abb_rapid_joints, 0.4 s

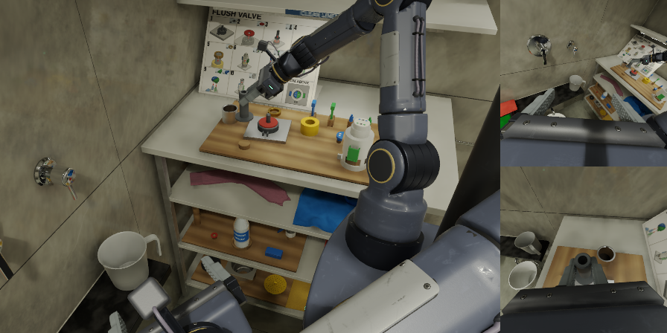R joints 43 18 3 100 52 33 77, 509 -453 129, 73 19 -66, 26 -97 0, 26. L joints 43 -25 -7 124 50 77 80, 310 284 294, 68 -59 -44, -59 -79 17, 110. Torso joints 506. Base. Camera 116 498 707, 29 -72 -63, -93 -36 -1
T_ROB_R: MoveAbsJ [43.2,17.8,2.6,100.2,52.2,33.2,77.4], vmax, fine, tool0;
T_ROB_R: g_MoveTo 26.5;
T_ROB_L: MoveAbsJ [43.5,-24.9,-6.9,123.8,50.1,76.8,80.4], vmax, fine, tool0;
T_ROB_L: g_MoveTo 110.0;
Set_torso [505.7];
Set_base [0.0,0.0,0.0];

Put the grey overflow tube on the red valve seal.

T_ROB_R: MoveAbsJ [47.2,7.6,-0.8,106.6,53.3,36.2,78.3], vmax, fine, tool0;
T_ROB_R: g_MoveTo 0.0;
Set_base [0.1,0.0,0.0];
